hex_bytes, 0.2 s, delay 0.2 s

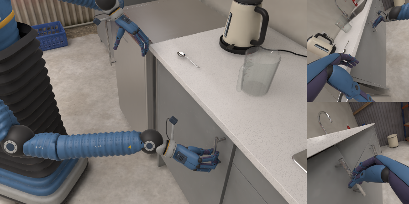R 209 837 708, 84 36 40, 43 0 -90, 9, tips 15 26 145, 24 48 143, 6 52 142, -10 49 138. L -113 674 1165, 0 100 0, -94 0 34, 116, tips 15 27 139, 23 -111 142, 6 -111 142, -11 -111 137. Camera 1595, -1 64 77, 100 1 0

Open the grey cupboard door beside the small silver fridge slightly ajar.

7757D569475280982BFF080580C7FB7F97ED7FA7FB7F47F98037F37FA802800800800800801000800800800800800800800800800800800800
